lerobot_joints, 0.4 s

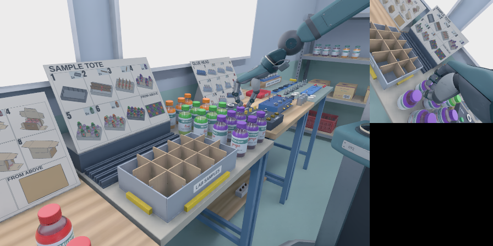R joints 49 -5 134 14 0, 348 -305 183, 0 0 -100, 66 -75 0, 12, tips 15 33 124, 22 61 125, 4 60 125. Torso joints 610. Base. Camera 888 293 412, -42 -83 -37, -90 44 3
{"j1.pos": 48.7, "j2.pos": -5.3, "j3.pos": 134.3, "j4.pos": 14.0, "j5.pos": 0.3, "grip.pos": 13, "thumb_x.pos": 15.3, "thumb_y.pos": 33.4, "thumb_z.pos": 123.9, "index_x.pos": 21.5, "index_y.pos": 61.1, "index_z.pos": 125.3, "middle_x.pos": 3.7, "middle_y.pos": 60.4, "middle_z.pos": 125.0, "t1.pos": 609.8, "forward.pos": 0.0, "left.pos": 0.0, "turn_left.pos": 0.0}

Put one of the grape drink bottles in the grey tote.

{"j1.pos": 49.1, "j2.pos": -3.4, "j3.pos": 135.1, "j4.pos": 11.3, "j5.pos": 0.2, "grip.pos": 53, "thumb_x.pos": 15.3, "thumb_y.pos": 13.4, "thumb_z.pos": 123.9, "index_x.pos": 21.5, "index_y.pos": 80.1, "index_z.pos": 125.3, "middle_x.pos": 3.8, "middle_y.pos": 79.0, "middle_z.pos": 125.0, "t1.pos": 609.7, "forward.pos": 0.0, "left.pos": 0.0, "turn_left.pos": 0.0}
